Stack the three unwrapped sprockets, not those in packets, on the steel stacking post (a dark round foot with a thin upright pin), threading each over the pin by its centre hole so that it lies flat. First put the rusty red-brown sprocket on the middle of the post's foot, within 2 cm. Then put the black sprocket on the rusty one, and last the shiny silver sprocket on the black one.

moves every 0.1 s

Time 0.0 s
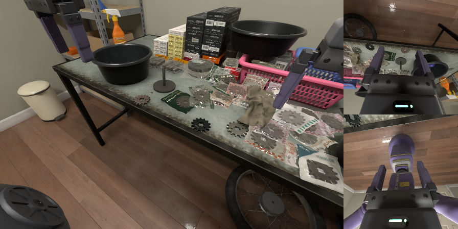C542 R549528283500600500583500444068e573502237 L460519313500600500417500555068e428494272

R500500498 L500499498
L499500499
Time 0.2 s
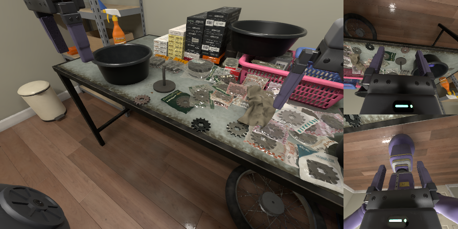C542 R549528283500600500583500444068e573502237 L460519312500600500417500555068e428494272

L496503502501503500500
L492508508503508500500
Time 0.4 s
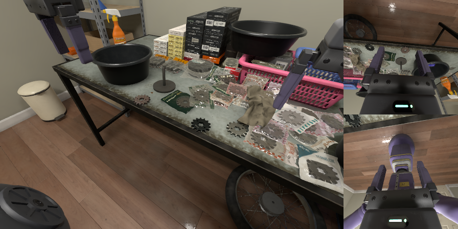C542 R549528283500600500583500444068e573502237 L459520314500600501419500558068e427495273

L486513514505512500500e493510504
L481519519507517501500e491514504
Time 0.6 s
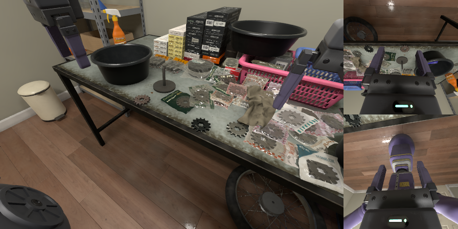C542 R549528283500600500583500444068e573502237 L456524318501600505426497567068e425497273

L479525522508523503500e489520506
L478532526509529506500e489525509
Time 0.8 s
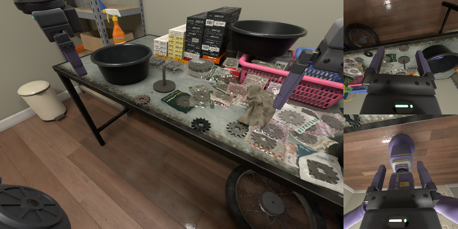C542 R549528283500600500583500444068e573502237 L451530324500599511440491580068e422502274

L479536529509535509500e490529511
L483540530510540511500e492532513
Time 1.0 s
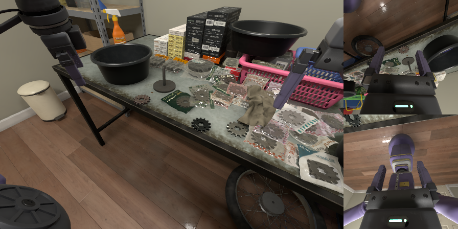C542 R549528283500600500583500444068e573502237 L446538331497598518466482592068e420508276

L490542531510544514500e494534513
L499541531510548517500e499535516
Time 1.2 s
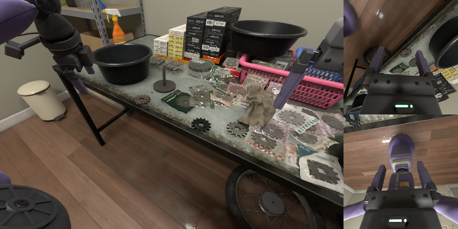C542 R549528283500600500583500444068e574502237 L445548338495596526501474596068e418516279

L509539530511550519500e503537518
L519535529512551521500e506536518
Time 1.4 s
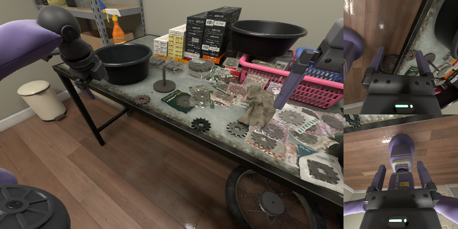C542 R549528283500600500583500444068e574502237 L448556345493593537541469586068e419524282

L527529526512551523500e511534518
L533523523512549523500e513531518
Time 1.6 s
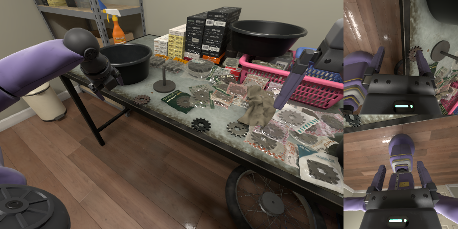C542 R549528283500600500583500444068e574502237 L454563351493588547575474561068e421530286

L537515519513545522500e515526516
L538508515513539520500e515520514
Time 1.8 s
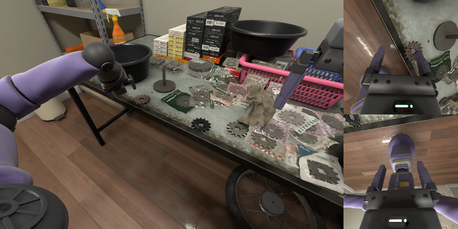C542 R549528283500600500583500444068e573502237 L463566355496582557594483531068e423536289

L534505511511533517500
L528502507509525514500
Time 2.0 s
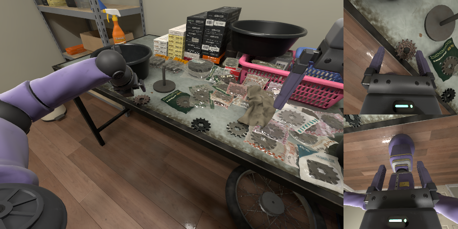C542 R549528283500600500583500444068e573502237 L470567358500578563600494507068e426539291

L520500503507517509500
L511499501504509505500
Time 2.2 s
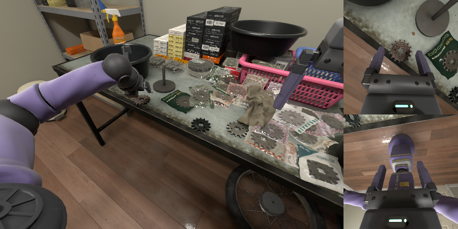C542 R549528283500600500583500444068e573502237 L473567358503575566600499497068e428541293

hold
hold
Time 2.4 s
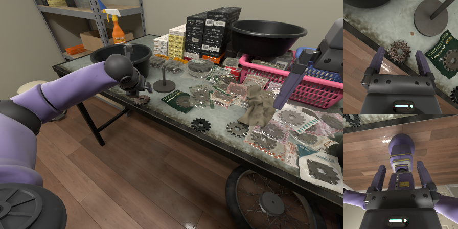C542 R549528283500600500583500444068e573502237 L474567359503575566600501496068e429541293

L500498498501500499500
hold
